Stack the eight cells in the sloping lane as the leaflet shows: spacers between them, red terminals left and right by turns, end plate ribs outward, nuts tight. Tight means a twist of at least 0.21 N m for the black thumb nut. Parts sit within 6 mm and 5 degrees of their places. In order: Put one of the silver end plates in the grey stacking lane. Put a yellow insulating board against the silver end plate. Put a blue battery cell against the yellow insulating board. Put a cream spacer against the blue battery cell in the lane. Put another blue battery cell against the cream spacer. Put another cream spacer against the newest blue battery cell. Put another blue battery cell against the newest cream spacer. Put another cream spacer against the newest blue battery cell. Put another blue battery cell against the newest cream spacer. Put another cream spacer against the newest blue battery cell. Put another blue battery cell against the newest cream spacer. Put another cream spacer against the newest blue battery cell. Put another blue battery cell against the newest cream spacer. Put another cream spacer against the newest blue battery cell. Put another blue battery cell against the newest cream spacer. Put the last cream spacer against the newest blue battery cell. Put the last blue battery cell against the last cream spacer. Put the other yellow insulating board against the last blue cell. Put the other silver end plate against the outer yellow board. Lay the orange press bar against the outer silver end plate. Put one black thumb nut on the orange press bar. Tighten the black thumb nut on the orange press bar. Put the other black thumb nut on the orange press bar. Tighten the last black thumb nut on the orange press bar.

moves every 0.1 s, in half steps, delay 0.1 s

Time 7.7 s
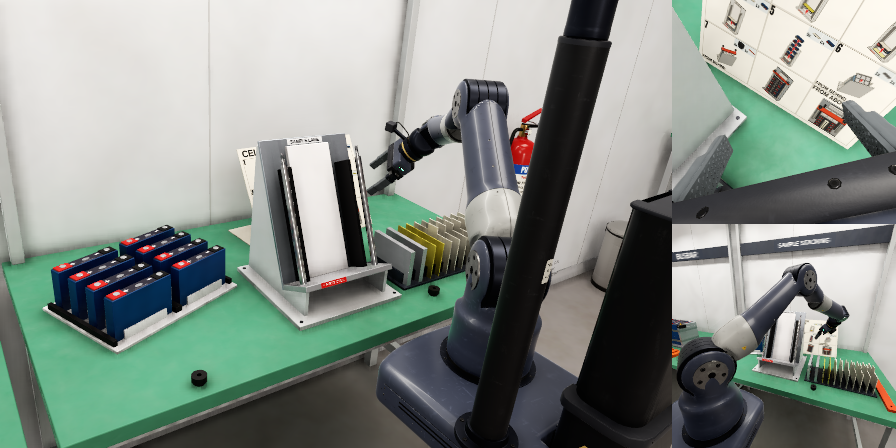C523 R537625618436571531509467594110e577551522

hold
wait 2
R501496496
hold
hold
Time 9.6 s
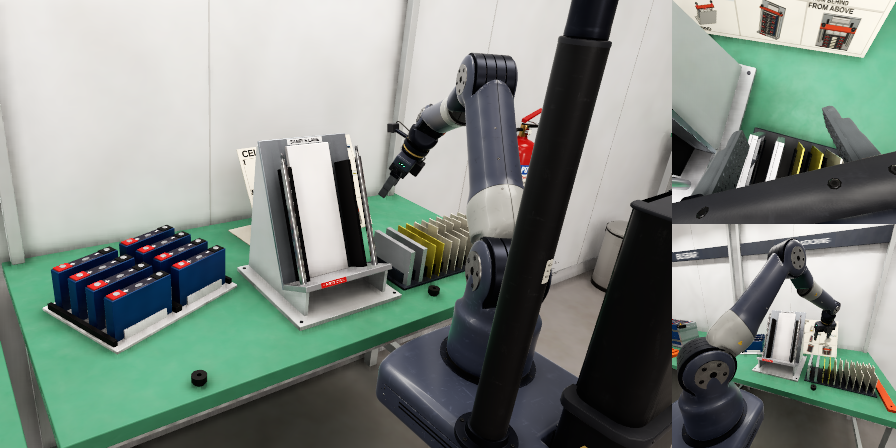C523 R548626602466590528544489589075e575537510

R521506460481526486500
R518508459481526486490
R512510456481526486500
R511514451479526486488
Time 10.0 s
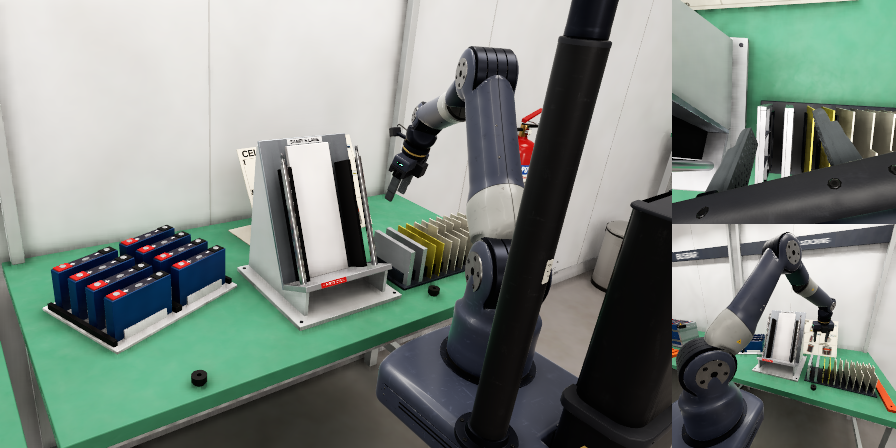C523 R552628593480596520560496580056e573534506

R510516449481524486500
R510518451481524486487
R510518451481524486500
R508518455483522487496
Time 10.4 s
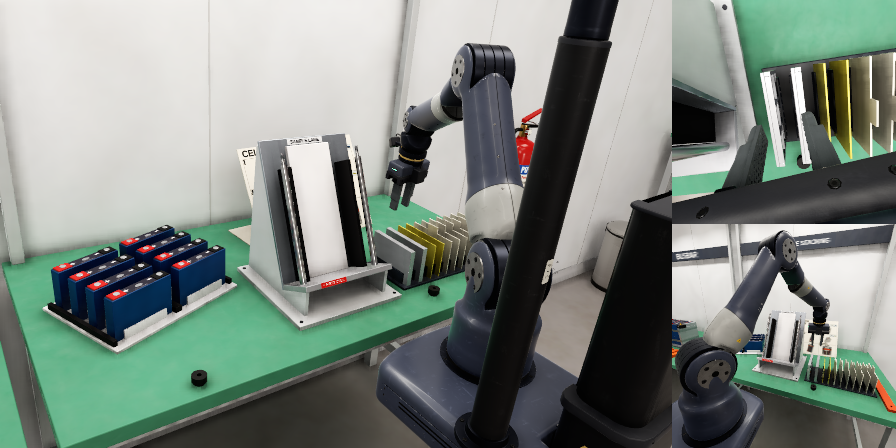C523 R555632583493599508574499567034e571533505

R505512466488516490500
R504508476491510495500
hold
R504500495498502499500
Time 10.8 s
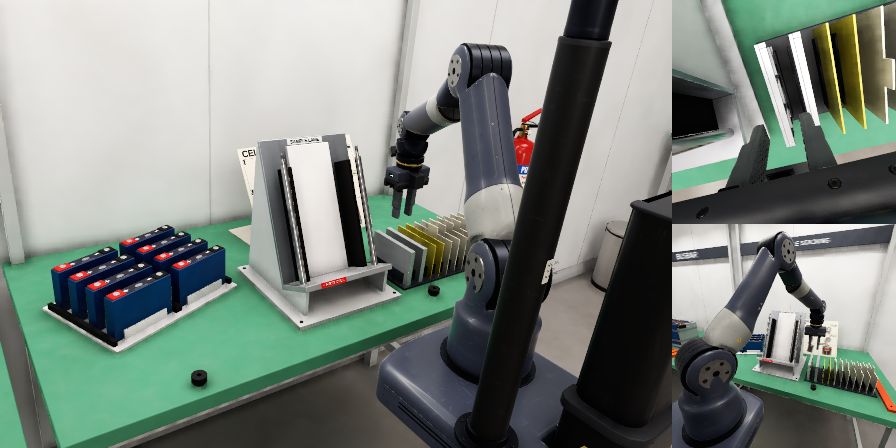C523 R556634576500600500581500559032e569533504

hold
R501498498
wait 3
R500500500
hold
hold
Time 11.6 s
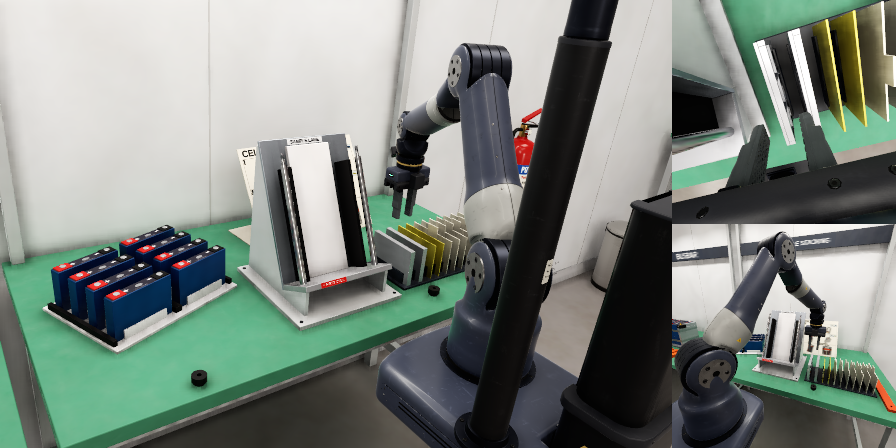C523 R556634576500600500581500559032e569533504

hold
R499510498
R495524496
R490540497
R489552501500502500500
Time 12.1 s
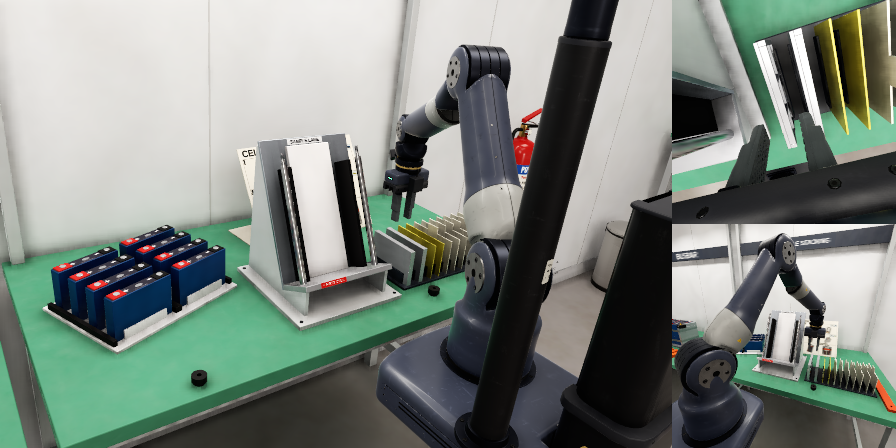C523 R555637576500600500581500559032e569534505

R491560502
R494558500
R498552499
R501542498
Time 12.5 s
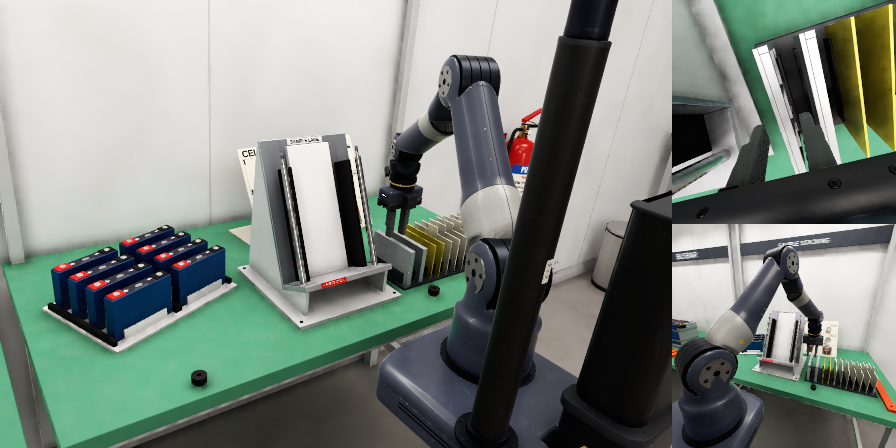C523 R553650576500600499582500558032e567539511

R501528496
R501516496
R501508498
hold
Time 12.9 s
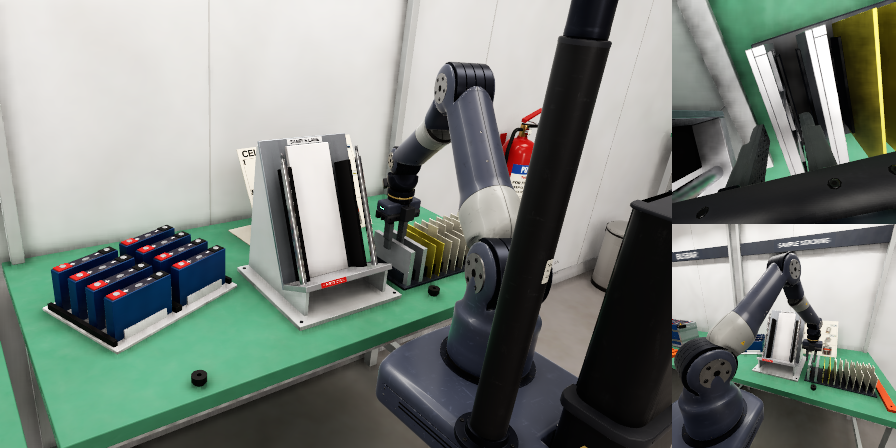C523 R553657576500600500582500558032e566542514

hold
R501498498500500500468
hold
hold
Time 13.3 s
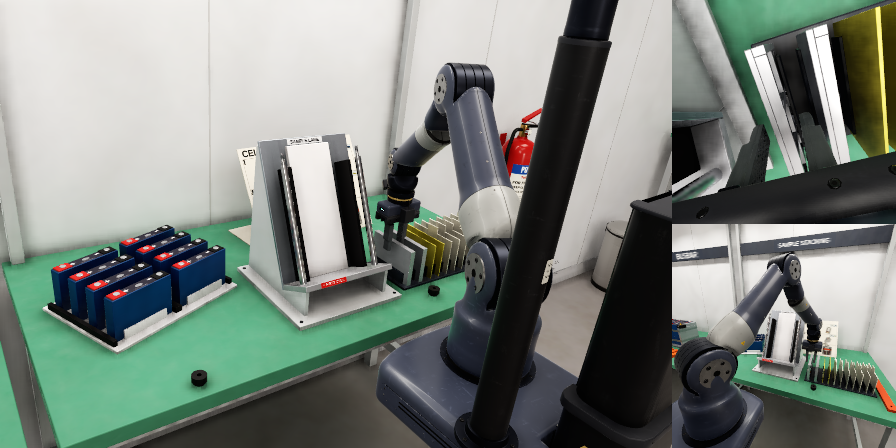C523 R553657576500600500582500558030e566543514

hold
hold
hold
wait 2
R502488499
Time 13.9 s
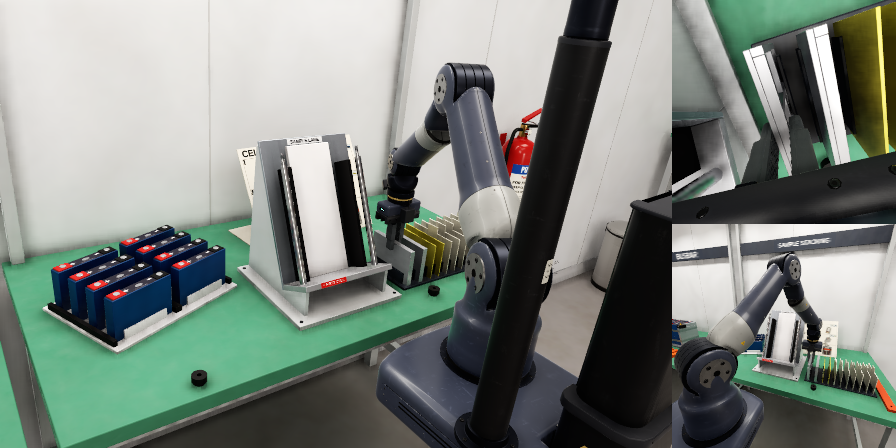C523 R553657576500600499582500558013e566543514

R502476499
R502458499
R502446499502502501500
R502442499501504502500
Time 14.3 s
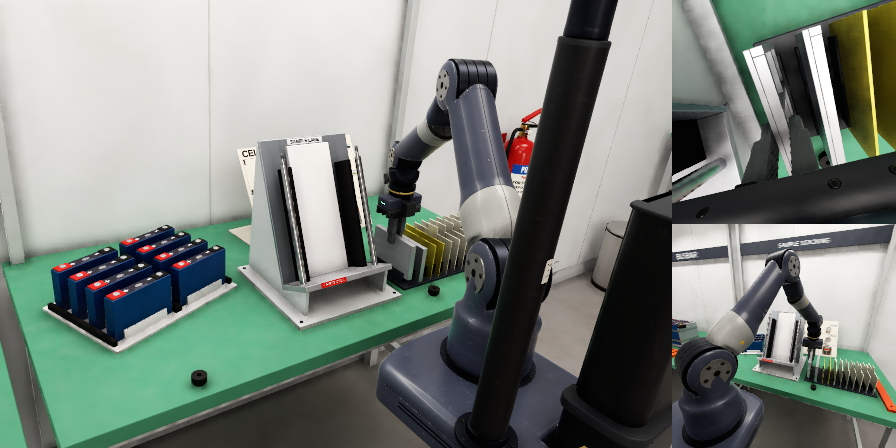C523 R553651576500600499582501558013e567540512

R503446497502506507500
R505460491503512513500
R507474483503518519500
R510480478504522524500
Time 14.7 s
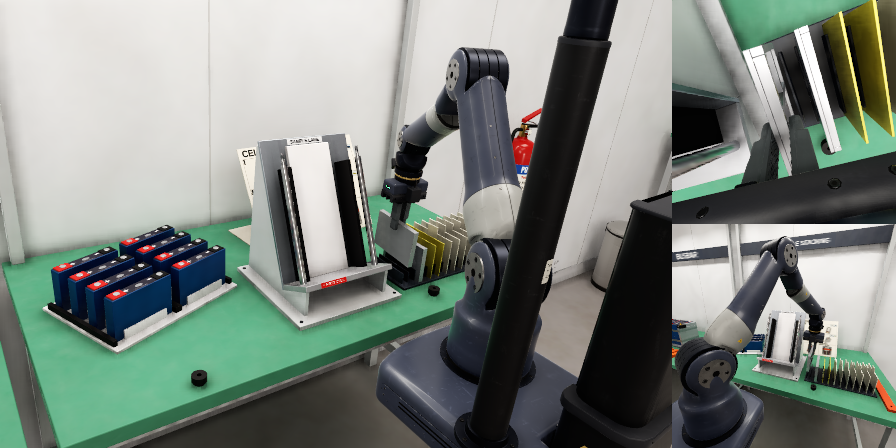C523 R554642575493600501585506552013e569535507

R513480475504524524500
R519482468503524526500
R522484465503524526500
R523486463504526524500
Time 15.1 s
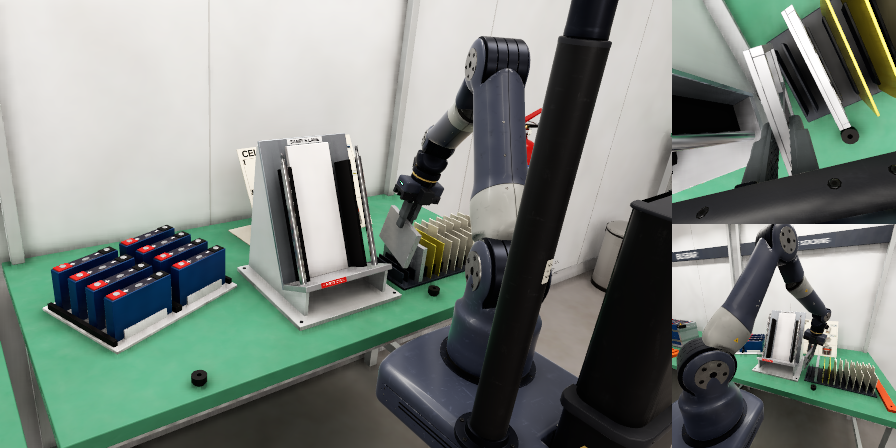C523 R557639569475596507591521536013e576529500

R521488460502526523500
R522492458502526523500
R524492459502526523500
R526492459500526523500
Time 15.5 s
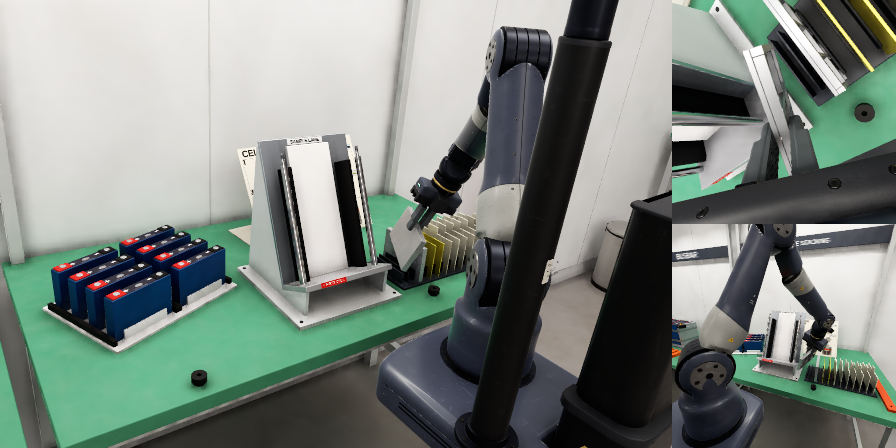C523 R562637561460590516591537518013e582524493

R528492458500526523500
R528492460502528521500
R526492459502528521500
R524492457500528523500
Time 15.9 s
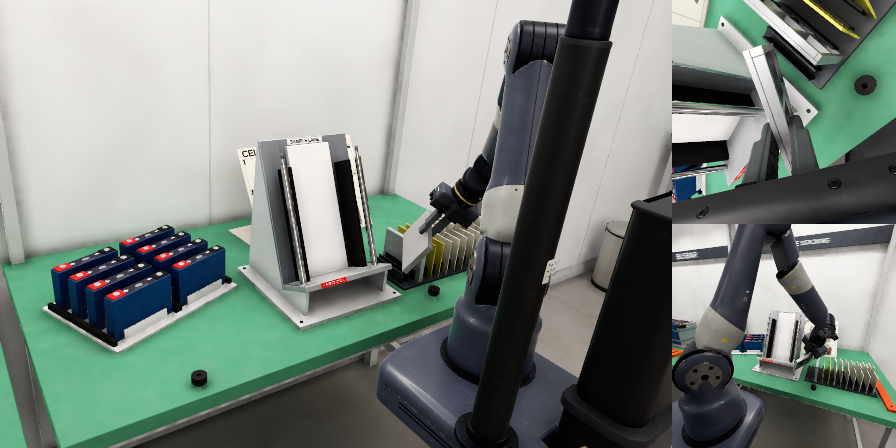C523 R568635552450582526585552500013e587521486

R522492458500528521500
R522494458500528521500
R524496459500530521500
R523498461500530521500
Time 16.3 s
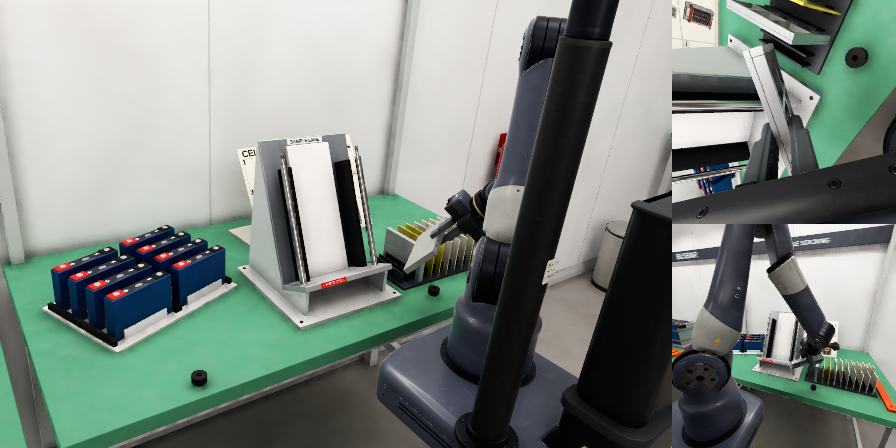C523 R573634543444574538574565483013e591519480

R521500460501528519500
R521500462503528519500
R520500464503530519500
R518500464501530519500
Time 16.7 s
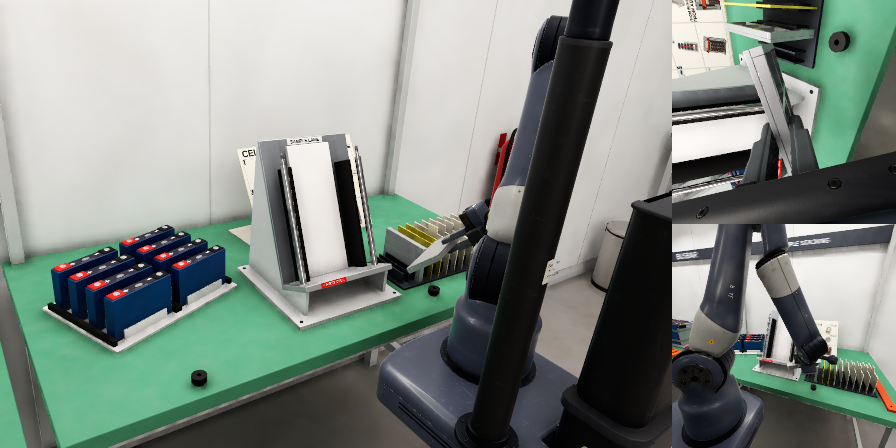C523 R578634535444565552558575469013e595518477

R516500465501528519500
R516502465501528519500
R515502469502526517500
R513502477503522513500
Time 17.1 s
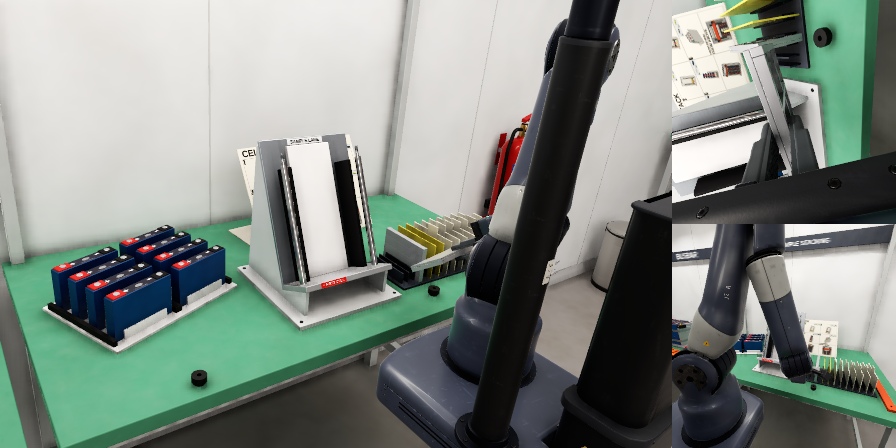C523 R581635527448557564539582459013e600519476

R508502486502514509500
R504502493
hold
hold
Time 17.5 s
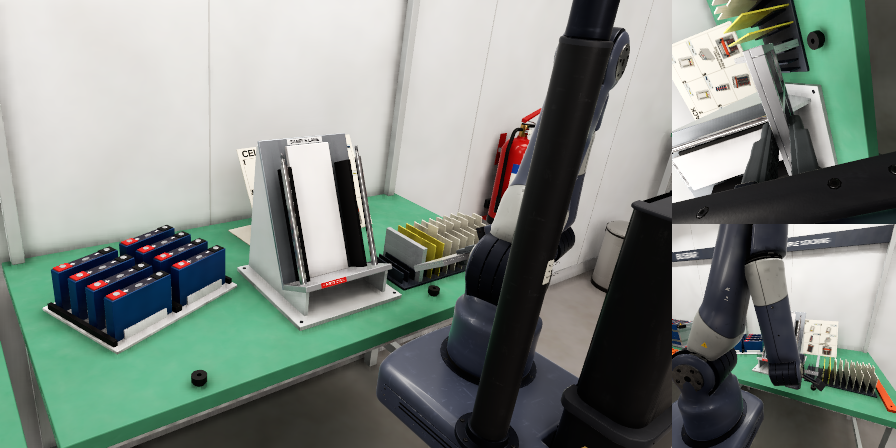C523 R583636525451554569531584456013e605520476

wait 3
B504506500
B511516500
R496498499502502501500 B520528500
B527538500
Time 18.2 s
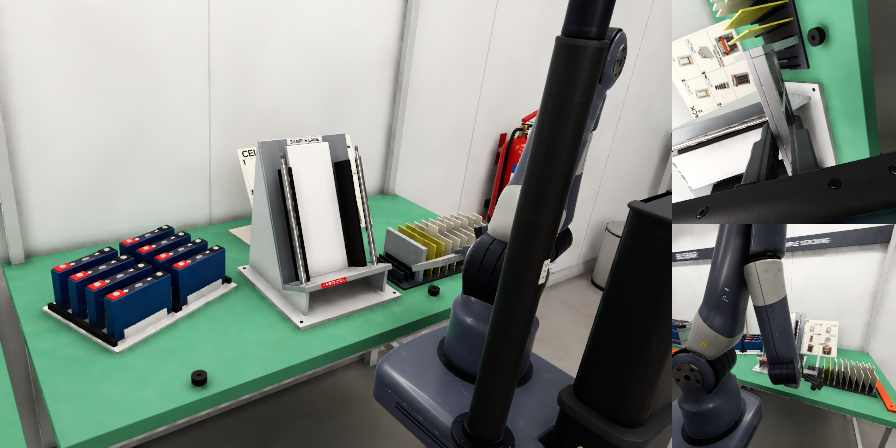C523 R580636525451554569531584456013e601520476

B531545500
B533549500
B534550500
B534549500
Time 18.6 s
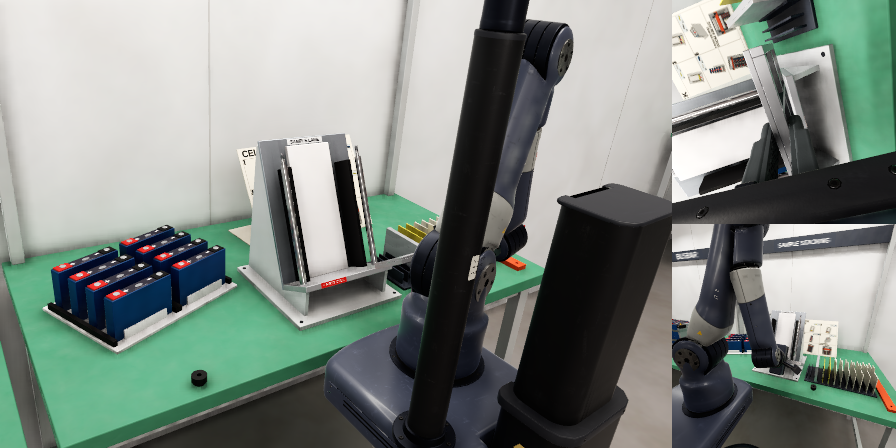C523 R557636524452554569531584456013e579520475

B531544500
B526538500
B519528500
B511516500
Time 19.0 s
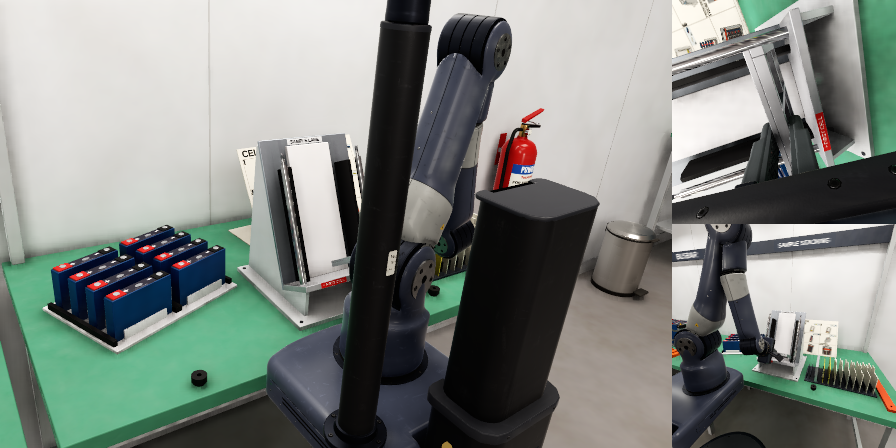C523 R534636523452554569531584456013e556520475

hold
hold
hold
hold
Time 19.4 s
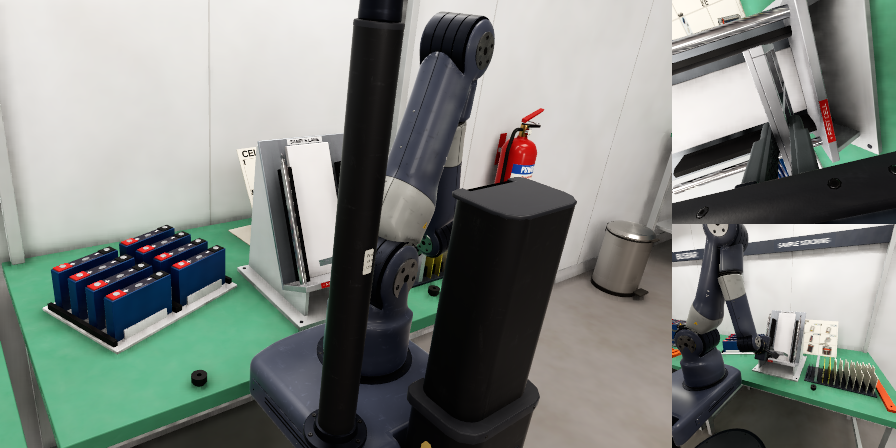C523 R529636523452554569531584456013e551520475

R497506503500500500500
R494514507
R487526515498500499500
R484534520497500497500
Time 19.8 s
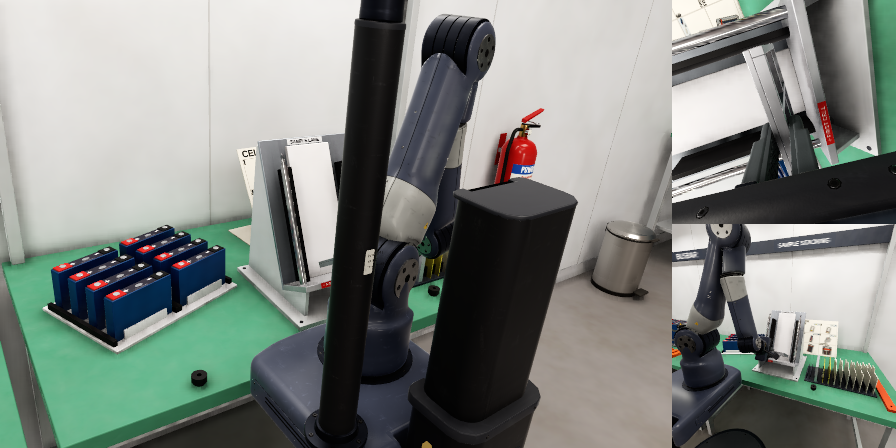C523 R529637524452554569531584456013e552522477

R483538524
R483534522498500499500
R483528522
R484520519
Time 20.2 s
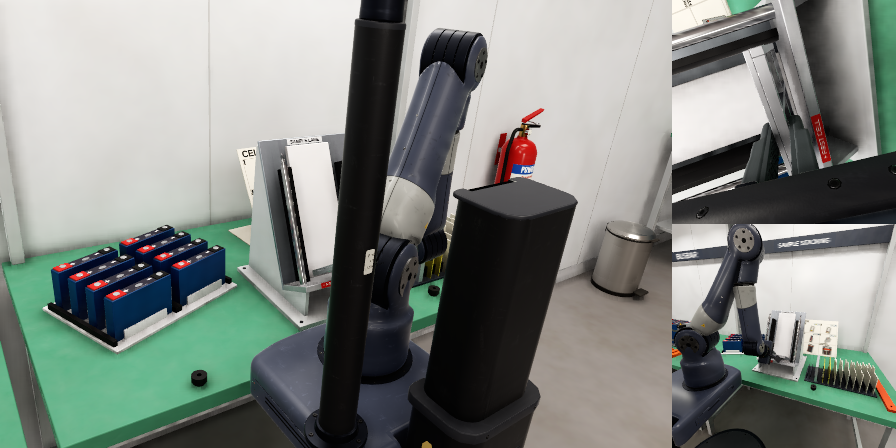C523 R525645529453556568532583454013e553528489

R484516519
R485514517
R485514517500498500500
R486512515
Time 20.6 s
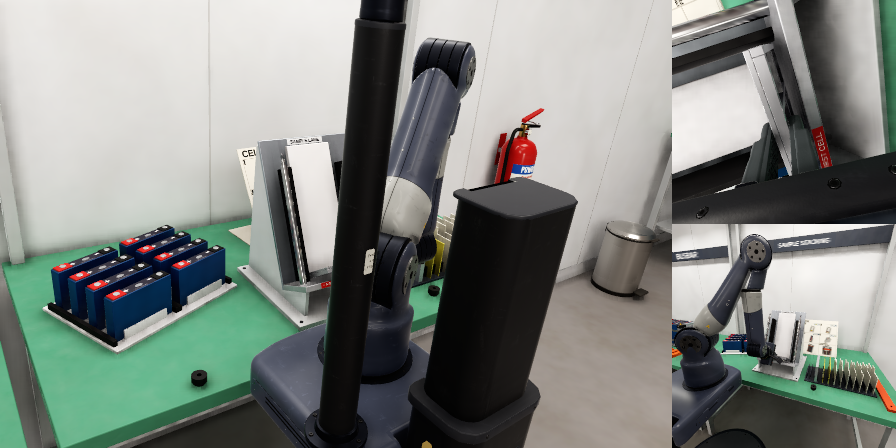C523 R522650533453557568532582454013e551532497

R489508511
R494504507
hold
hold
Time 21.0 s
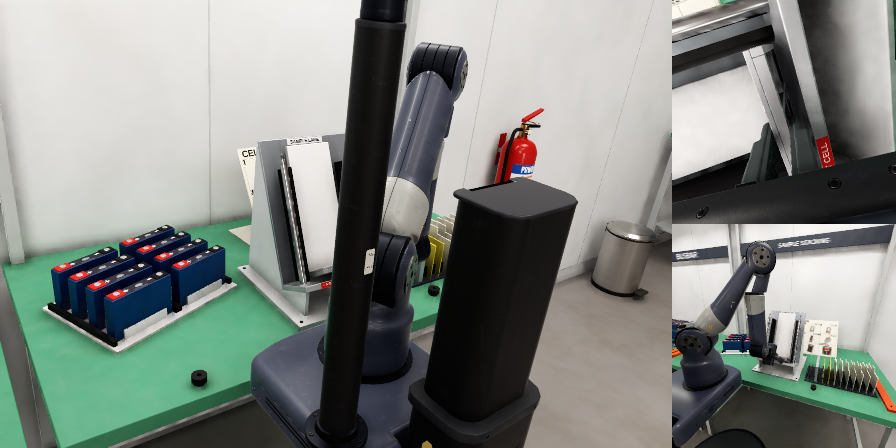C523 R520652536453557568533582454013e549534500

hold
R496502499500500500514
R496502499500500500505
hold
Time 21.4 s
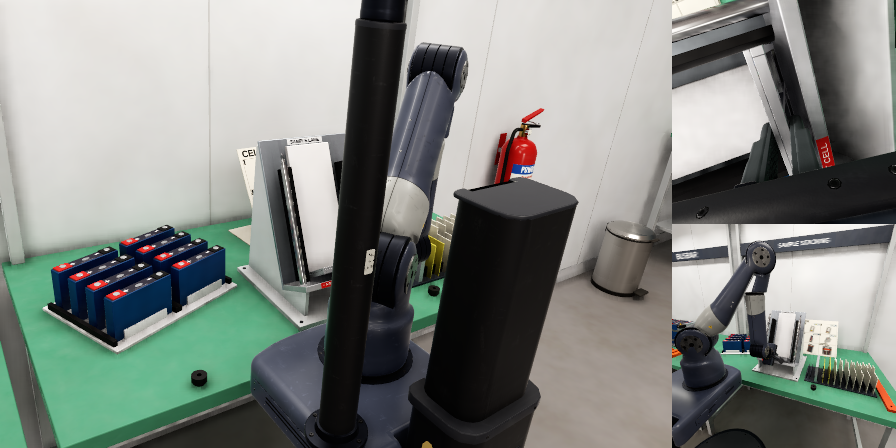C523 R520652536453557567533582454019e550534501

hold
R501504498
hold
hold
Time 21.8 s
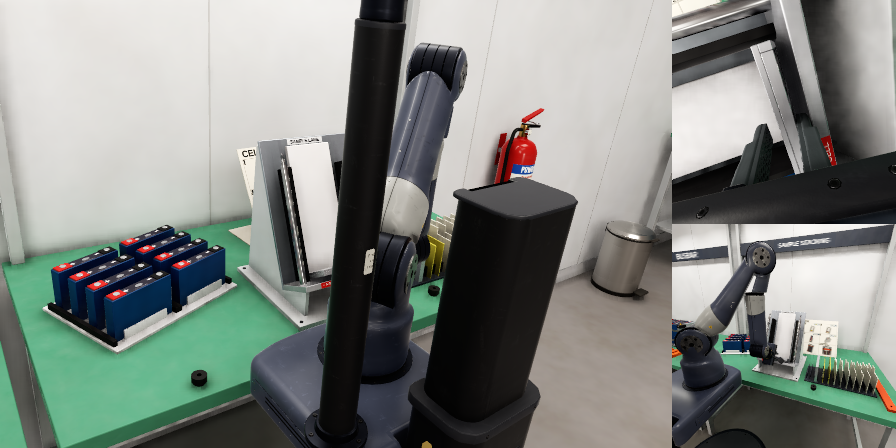C523 R520652536453556568532583454025e549534501

hold
R504494495
R510486488
R517480478
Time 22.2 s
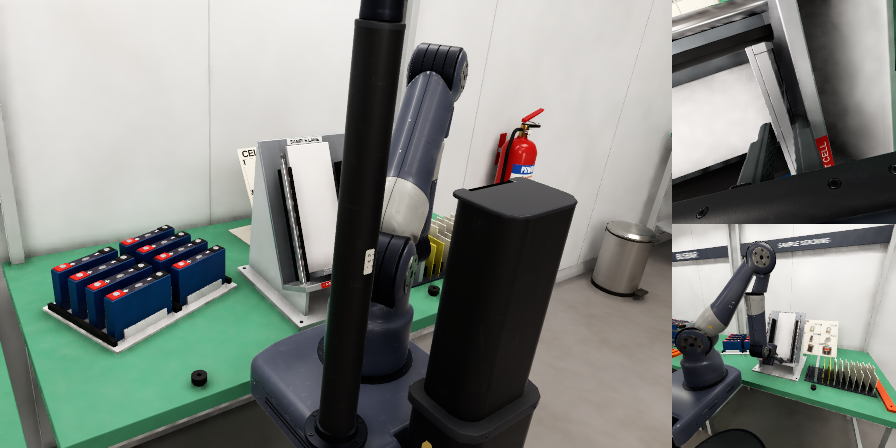C523 R520651535453557567533582454019e550534500

R521476470
R518478472
R512484480
R507492490
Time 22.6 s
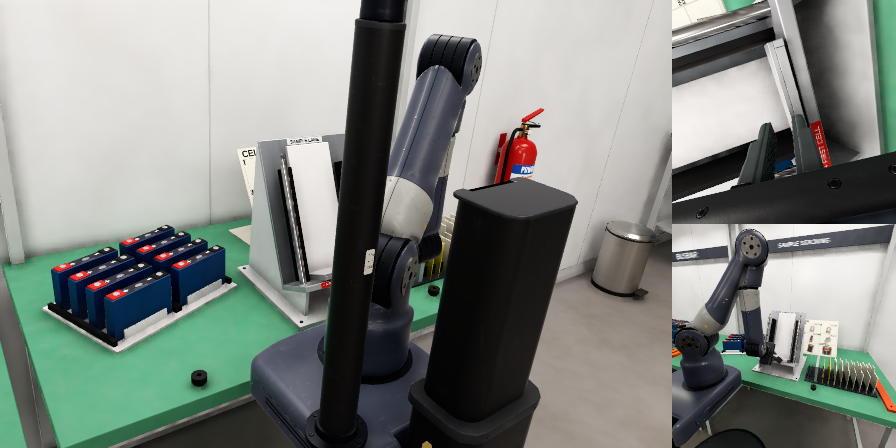C523 R524647530453556568533583454018e553530493

hold
hold
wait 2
R502496501499496496500
R506494500500490492500
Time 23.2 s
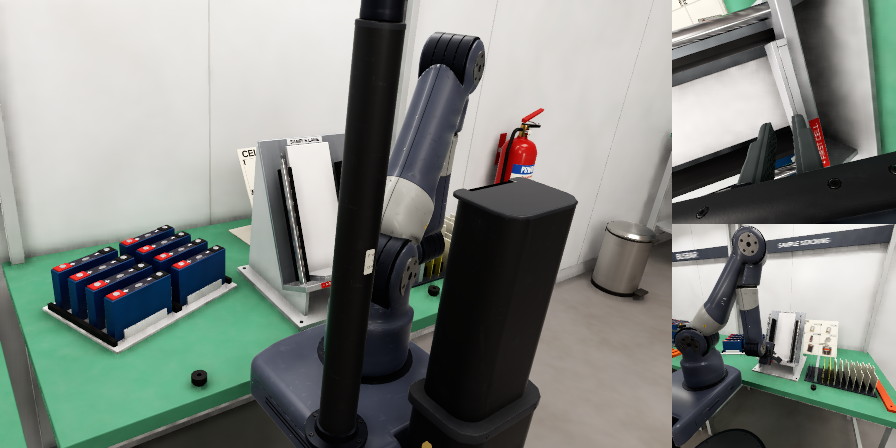C523 R525646529453557567533582454018e553529491

R515490500499482487500
R524488504498476485500
R528486512499474481500
R532488519501472480500
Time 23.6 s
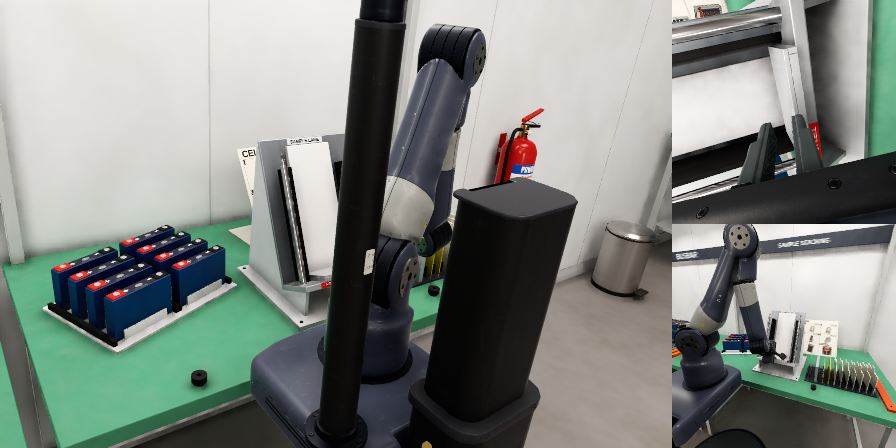C523 R528644530450561561545579458018e552525485

R534488528501472480500
R534488534500472479500
R535490539498470479500
R536494541498472479500
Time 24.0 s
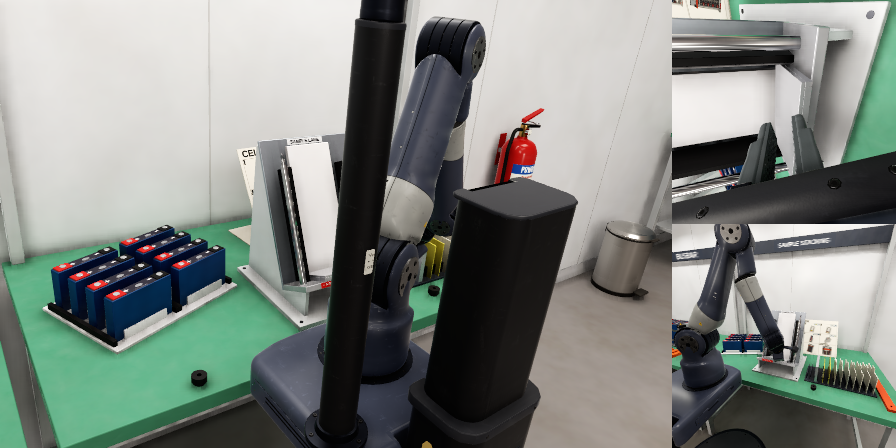C523 R535642535448569551564571470018e549522481

R537496548498472479500
R534496549498472479500
R536498551498472479500
R537500554498472479500
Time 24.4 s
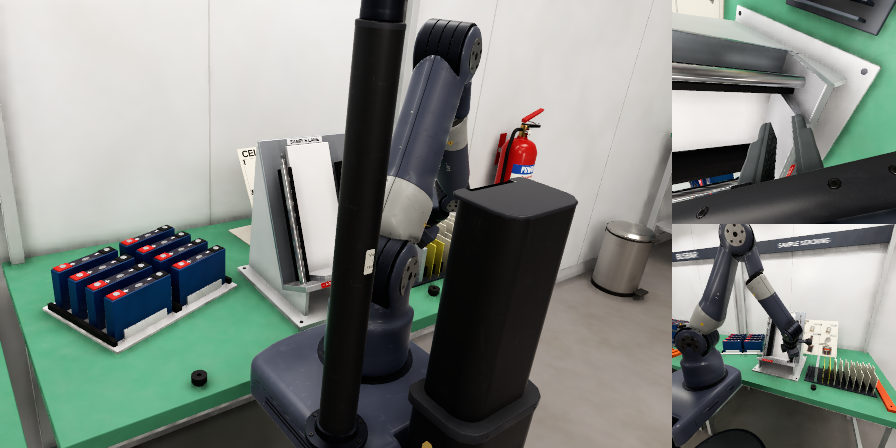C523 R543641545450578538580559485018e549524484

R534502557498472479500
R532502557498472479500
R533502559498472479500
R533502559498474479500
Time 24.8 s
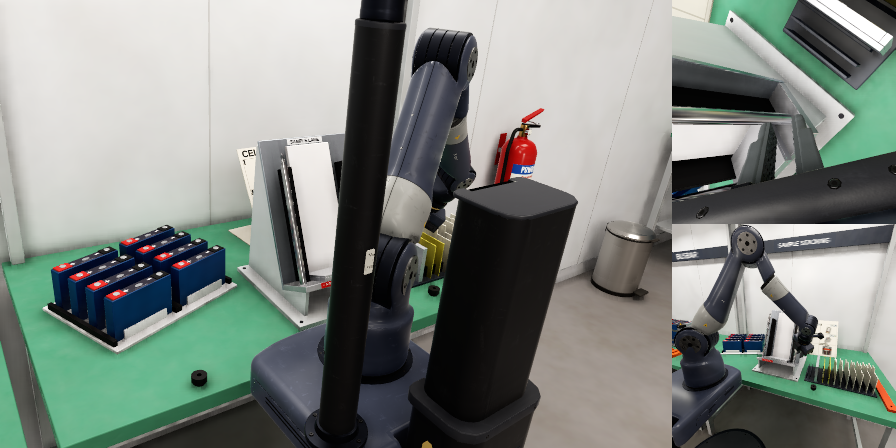C523 R550641557456586526589545502018e550528491

R532502557496474478500
R533504555496474476500
R531504552498474477500
R531502552496474476500
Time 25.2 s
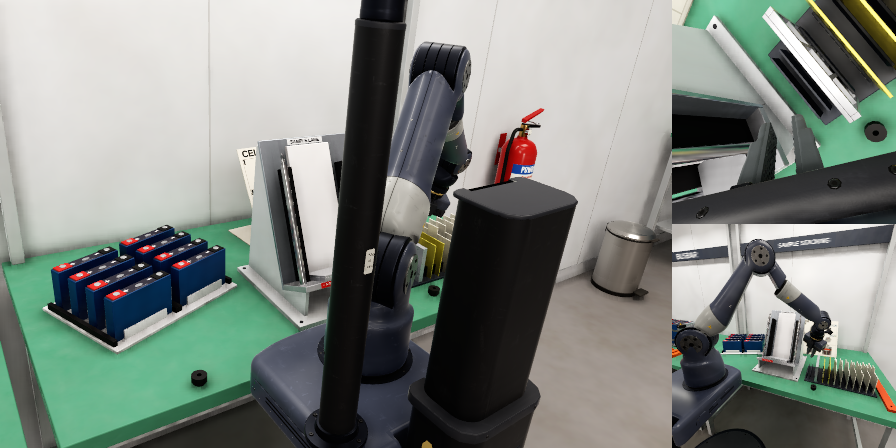C523 R558642570467593516593530519018e550534500

R528502547496474478500
R527502545496474478500
R524504540496474478500
R521506535494474476500
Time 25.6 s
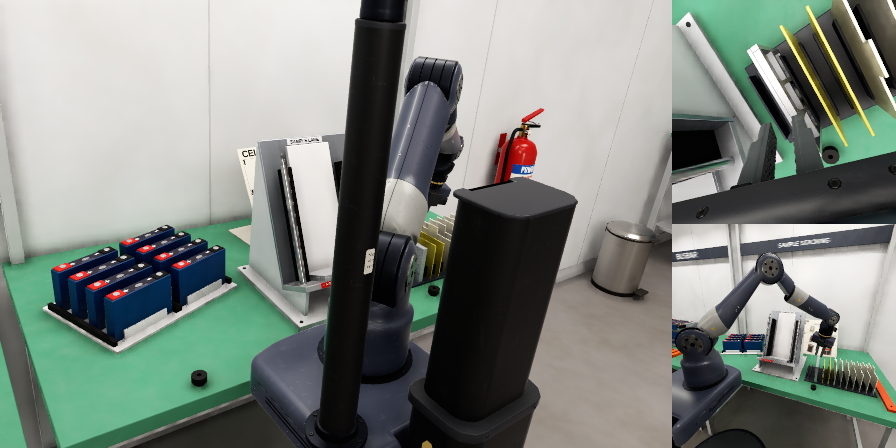C523 R564643581480598508591516537018e550542508

R520510526494474478500
R514512518495478480500
R509520511498484485500
R505530505498490491500
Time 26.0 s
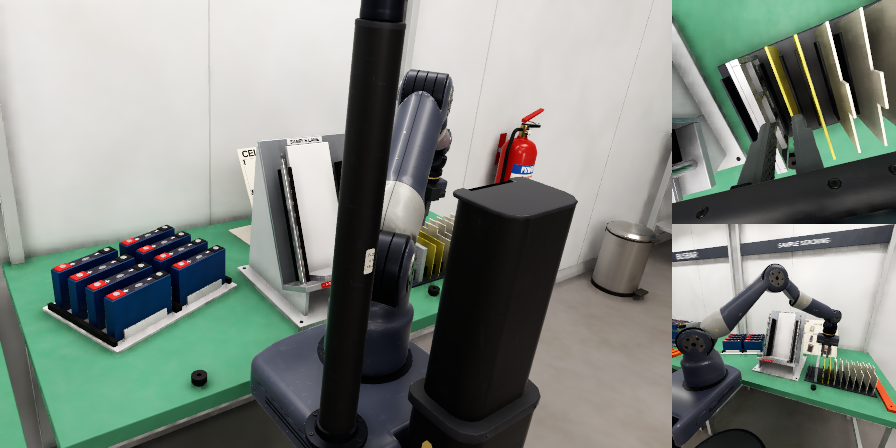C523 R568645587496600501584503554018e548548515

R504538501499494496500
R502540499
R501530498
R499520498
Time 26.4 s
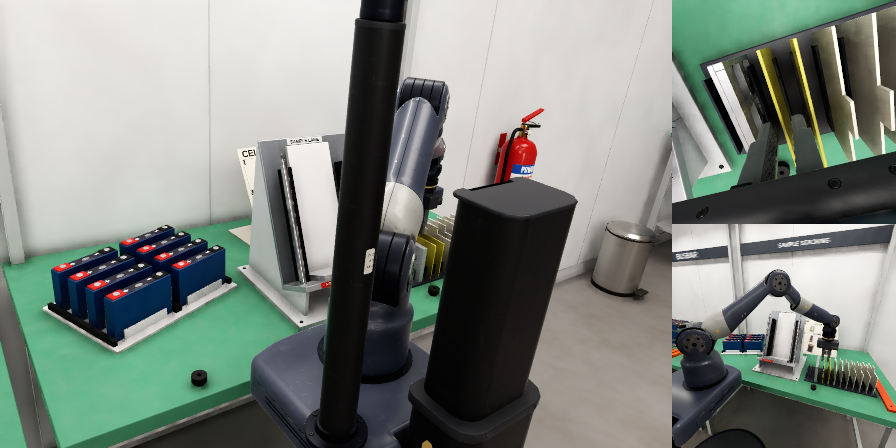C523 R569653588500600500581500558018e548552518

hold
R499502498
hold
R501500498500500500482
hold
R500498500
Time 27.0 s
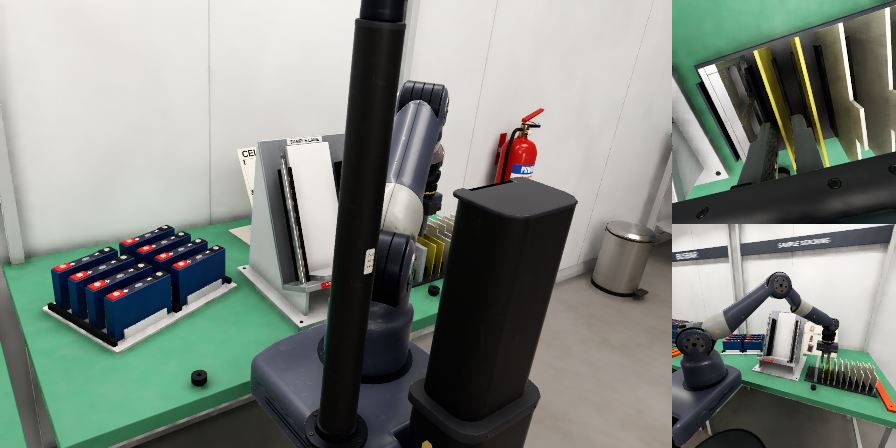C523 R569656588500600500581500558018e548553519

hold
hold
hold
hold
